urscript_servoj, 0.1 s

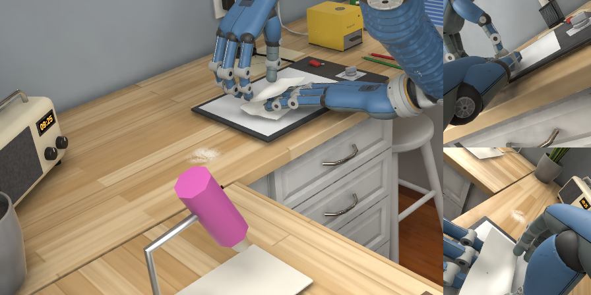R joints 130 23 5 99 -132 23 65, 702 -281 829, 0 0 -100, 57 82 0, 80, tips 26 22 198, 37 128 199, 7 128 199, -22 128 194. L joints 91 -11 44 108 7 77 -49, 539 -215 691, 38 -19 -91, -79 44 -42, 44, tips 93 -165 119, 47 -227 156, 8 -244 164, -31 -231 155. Torso joints 209. Camera 619 1021 1368, 13 -87 -47, -99 -8 -11
servoj([2.2745, 0.3946, 0.0920, 1.7302, -2.3086, 0.4024, 1.1276]) # right
rq_move(122) # right
set_thumb([0.026, 0.022, 0.198]) # right
set_index([0.037, 0.128, 0.199]) # right
set_middle([0.007, 0.128, 0.199]) # right
set_ring([-0.022, 0.128, 0.194]) # right
servoj([1.5813, -0.1871, 0.7640, 1.8900, 0.1285, 1.3481, -0.8516]) # left
rq_move(182) # left
set_thumb([0.093, -0.165, 0.119]) # left
set_index([0.047, -0.227, 0.156]) # left
set_middle([0.008, -0.244, 0.164]) # left
set_ring([-0.031, -0.231, 0.155]) # left
set_torso([0.209])

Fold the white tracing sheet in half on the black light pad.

rq_move(123) # right
servoj([1.5888, -0.1831, 0.7706, 1.9103, 0.1565, 1.3422, -0.8591]) # left
rq_move(186) # left
set_thumb([0.092, -0.165, 0.118]) # left
set_index([0.047, -0.226, 0.158]) # left
set_middle([0.008, -0.241, 0.167]) # left
